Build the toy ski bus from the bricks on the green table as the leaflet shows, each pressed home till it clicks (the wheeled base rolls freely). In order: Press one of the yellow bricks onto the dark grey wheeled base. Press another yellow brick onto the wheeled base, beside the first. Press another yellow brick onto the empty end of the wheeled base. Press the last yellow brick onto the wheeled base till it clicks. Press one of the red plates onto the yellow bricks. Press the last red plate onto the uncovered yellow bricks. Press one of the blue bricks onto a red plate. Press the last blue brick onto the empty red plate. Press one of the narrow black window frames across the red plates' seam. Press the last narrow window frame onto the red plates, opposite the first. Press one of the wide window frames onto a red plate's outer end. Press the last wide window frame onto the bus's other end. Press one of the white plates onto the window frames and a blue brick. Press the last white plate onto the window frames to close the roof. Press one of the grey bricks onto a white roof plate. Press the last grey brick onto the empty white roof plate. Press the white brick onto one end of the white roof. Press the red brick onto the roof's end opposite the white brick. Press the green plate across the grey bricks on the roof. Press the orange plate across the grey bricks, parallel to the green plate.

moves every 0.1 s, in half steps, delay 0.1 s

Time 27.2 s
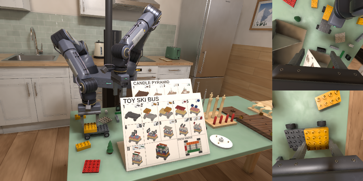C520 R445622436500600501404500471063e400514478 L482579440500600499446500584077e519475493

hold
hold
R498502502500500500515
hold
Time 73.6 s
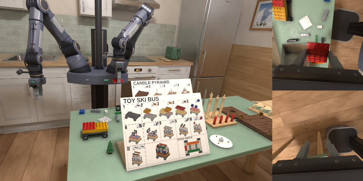C520 R359601476500600500482500598050e357471509 L475573495500600500475500597063e513466542

R571500520 L482506424
R593502526 L475508399
R607506527 L471514387
R617510529 L469520383
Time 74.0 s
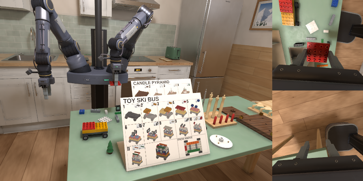C520 R375601480500600500482500598050e371469507 L470575477500600501475499597063e509475526

R617512529 L471530389
R619514531 L471540393
R611528531 L473554399498500498500
R605546529500498498500 L476570403
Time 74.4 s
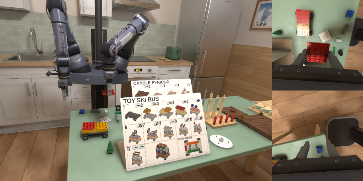C520 R397604486499600500482500598050e387470506 L465581456500600501475499597063e503485513

R577560520 L482586420
R548566513 L486596440
R524558507 L491596464
R508542502 L496584482
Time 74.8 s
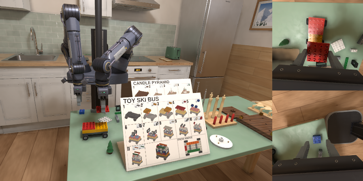C520 R415618490500600500481500598050e409483500 L461602437501600501475499597063e492509498

R500522500 L498560496
L498538502500500500490
L500518504500500500490
L500506502498500500490
